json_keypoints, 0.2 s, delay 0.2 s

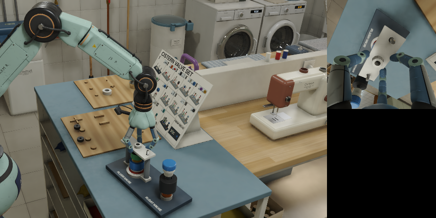R 488 -165 131, -4 0 -100, 96 29 -3, 46, tips 0 -39 147, 23 17 144, -21 17 144. Base. Camera 73 -1218 902, 37 79 -48, 92 -39 6
{"arm": {"points": [492.4, -164.3, 250.7, 456.3, -174.2, 131.9, 519.9, -155.1, 129.6], "thumb": [0.0, -38.6, 146.6], "index": [22.6, 16.6, 144.3], "middle": [-21.4, 16.6, 144.1]}, "base": [0.0, 0.0, 0.000]}

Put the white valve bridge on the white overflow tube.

{"arm": {"points": [492.2, -164.4, 250.0, 441.5, -178.5, 131.7, 534.4, -150.8, 128.3], "thumb": [0.0, -54.8, 146.7], "index": [42.7, 25.9, 146.3], "middle": [-42.5, 26.0, 146.1]}, "base": [0.0, 0.2, 0.000]}
